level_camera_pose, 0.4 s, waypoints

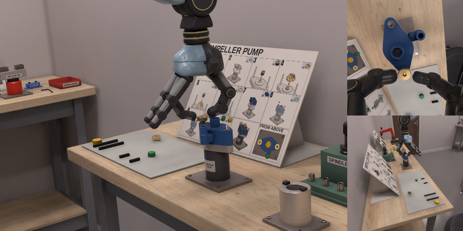R 40 338 1319, 0 100 0, -96 0 -28, 27, tips 0 -26 158, 30 123 158, 0 24 160, -30 120 161. Base. Camera 1334, -2 24 97, 100 8 0
R510585580500600500404500472027t500500500i500500500m500500500r500500500 B500500500

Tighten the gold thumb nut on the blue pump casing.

R510585580500600500444500417027t500500499i500502498r500505496
